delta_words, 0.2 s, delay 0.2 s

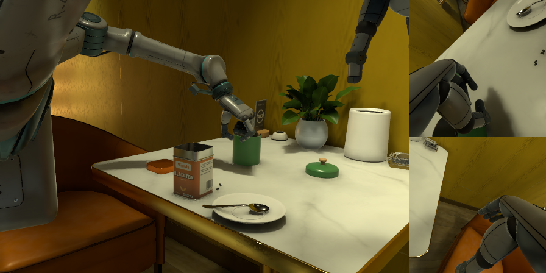R 233 10 444, 0 100 0, 95 0 30, 93, tips 15 -10 122, 21 103 119, 4 105 123, -13 105 119, -28 102 98. L 93 222 968, 1 100 8, -81 -4 58, 6, tips 17 -30 104, 18 -66 105, 6 -36 87, -9 -31 79, -19 -32 70. Camera 1058, 0 21 98, 100 -2 0

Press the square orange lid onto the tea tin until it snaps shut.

R right 0 tipaway 0t500500500 L left 34 down 38 near 84 tipnear 5 cw 11 tipleft 3 open 1t500500500i500500500m500500500r500500500l501500500
